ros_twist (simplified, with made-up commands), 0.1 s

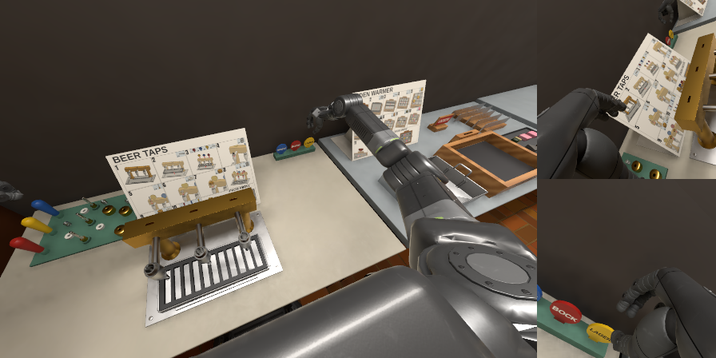R 657 -456 155, 17 0 -98, 98 0 17, 23, tips 15 28 124, 24 66 125, 6 67 125, -10 40 66, -21 39 59. L 358 373 353, 12 -21 -97, -66 71 -24, 96, tips 15 12 123, 21 -106 124, 4 -106 125, -13 -107 122, -28 -104 102. Base. Head -20 49. Camera 75 -27 627, 60 -23 -77, -34 -94 1

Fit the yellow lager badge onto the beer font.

right_twist: {linear: {x: 0.024, y: -0.019, z: -0.048}, angular: {x: 0.00, y: 0.00, z: 0.00}}
right_gripper: {position: 0.026}
right_thumb: {thumb_x: 0.000, thumb_y: 0.000, thumb_z: 0.000}
right_index: {index_x: 0.000, index_y: 0.000, index_z: 0.000}
right_middle: {middle_x: 0.000, middle_y: 0.000, middle_z: 0.000}
right_ring: {ring_x: 0.000, ring_y: 0.000, ring_z: 0.000}
right_little: {little_x: 0.000, little_y: 0.000, little_z: 0.000}
left_twist: {linear: {x: -0.016, y: 0.031, z: -0.109}, angular: {x: -0.10, y: -0.15, z: -0.53}}
left_gripper: {position: 0.096}
left_thumb: {thumb_x: 0.000, thumb_y: 0.000, thumb_z: 0.000}
left_index: {index_x: 0.000, index_y: 0.000, index_z: 0.000}
left_middle: {middle_x: 0.000, middle_y: 0.000, middle_z: 0.000}
left_ring: {ring_x: 0.000, ring_y: 0.000, ring_z: 0.000}
left_little: {little_x: 0.000, little_y: 0.000, little_z: 0.000}
cmd_vel: {linear: {x: 0.000, y: 0.000}, angular: {z: 0.00}}
head: {pan: 0.00, tilt: 0.00}
